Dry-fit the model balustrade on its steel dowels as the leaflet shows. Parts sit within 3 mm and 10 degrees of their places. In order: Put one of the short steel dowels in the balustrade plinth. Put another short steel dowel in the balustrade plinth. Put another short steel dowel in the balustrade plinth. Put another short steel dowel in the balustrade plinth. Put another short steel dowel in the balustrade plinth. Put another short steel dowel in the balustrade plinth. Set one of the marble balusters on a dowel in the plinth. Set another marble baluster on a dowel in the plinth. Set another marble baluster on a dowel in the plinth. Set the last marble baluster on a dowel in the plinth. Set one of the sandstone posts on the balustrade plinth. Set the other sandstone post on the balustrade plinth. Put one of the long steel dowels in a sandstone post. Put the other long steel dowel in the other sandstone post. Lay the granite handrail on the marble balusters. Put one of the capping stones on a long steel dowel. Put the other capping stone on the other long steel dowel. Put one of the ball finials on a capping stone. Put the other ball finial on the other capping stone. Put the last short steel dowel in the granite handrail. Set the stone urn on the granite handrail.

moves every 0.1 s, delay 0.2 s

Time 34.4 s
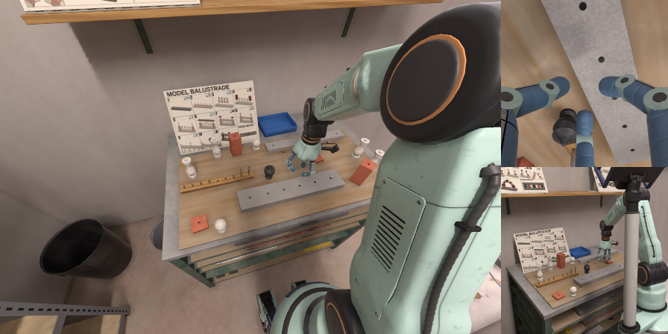C549 R550633361501600500441500419033t500475647i521512646m479513646e552519292 E486550

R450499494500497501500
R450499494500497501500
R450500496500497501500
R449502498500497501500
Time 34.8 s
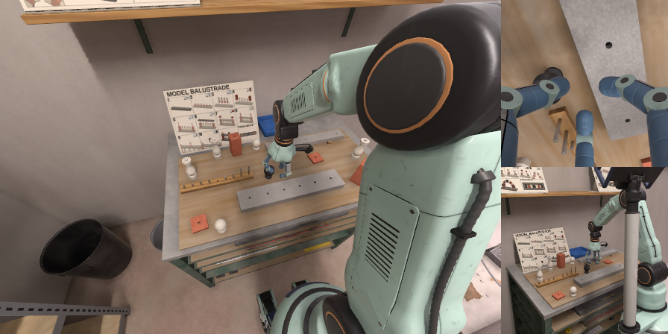C549 R529633359501600500445500417033t500475647i521512646m479513646e545519291 E486550

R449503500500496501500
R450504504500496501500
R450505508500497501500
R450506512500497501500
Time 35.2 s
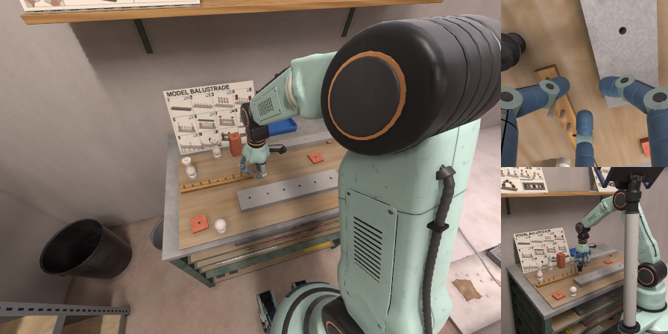C549 R507633359501600500449500414033t500475647i521512646m479513646e538521293 E486550

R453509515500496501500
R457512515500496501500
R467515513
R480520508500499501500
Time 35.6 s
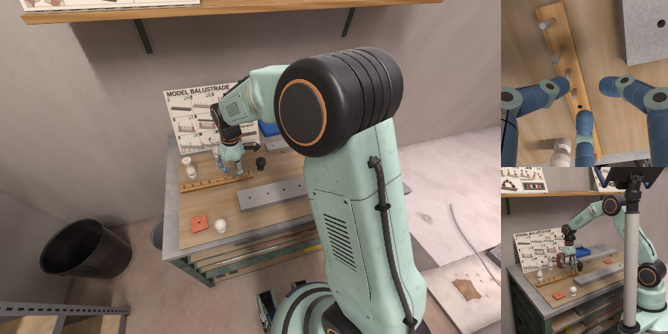C549 R486637364500600500454500411033t500475647i521512646m479513646e527529300 E486550

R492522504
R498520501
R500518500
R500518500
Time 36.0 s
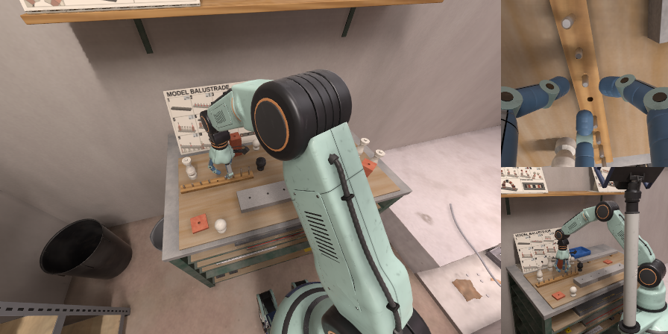C549 R478646367500600499455499410033t500475647i521512646m479513646e520537307 E486550

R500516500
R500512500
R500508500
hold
